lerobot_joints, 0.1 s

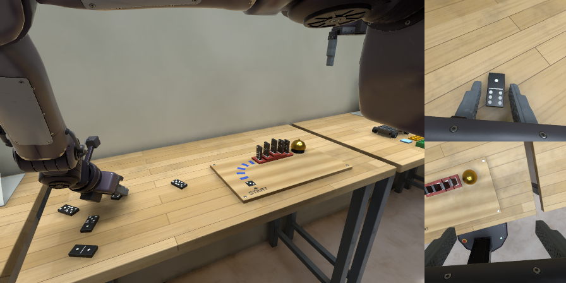R joints 133 34 -117 100 -83 33 149, 481 -173 337, 0 0 -100, 0 -100 0, 110. L joints 79 92 -130 82 1 25 -109, 432 550 19, 63 -27 -73, -40 -92 0, 38. Torso joints 758. Base. Camera -148 397 379, 91 -19 -38, -22 -98 -2
{"right_j1.pos": 132.6, "right_j2.pos": 34.2, "right_j3.pos": -117.5, "right_j4.pos": 99.8, "right_j5.pos": -83.3, "right_j6.pos": 33.5, "right_j7.pos": 149.1, "right_grip.pos": 100, "left_j1.pos": 79.3, "left_j2.pos": 91.5, "left_j3.pos": -129.6, "left_j4.pos": 81.6, "left_j5.pos": 0.9, "left_j6.pos": 25.4, "left_j7.pos": -108.5, "left_grip.pos": 34, "t1.pos": 757.7, "forward.pos": 0.0, "left.pos": 0.0, "turn_left.pos": 0.0}

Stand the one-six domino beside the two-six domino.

{"right_j1.pos": 132.7, "right_j2.pos": 34.2, "right_j3.pos": -117.5, "right_j4.pos": 99.8, "right_j5.pos": -83.3, "right_j6.pos": 33.5, "right_j7.pos": 149.1, "right_grip.pos": 100, "left_j1.pos": 79.0, "left_j2.pos": 91.4, "left_j3.pos": -129.8, "left_j4.pos": 81.6, "left_j5.pos": 1.4, "left_j6.pos": 25.2, "left_j7.pos": -108.3, "left_grip.pos": 34, "t1.pos": 757.7, "forward.pos": 0.0, "left.pos": -0.1, "turn_left.pos": 0.0}
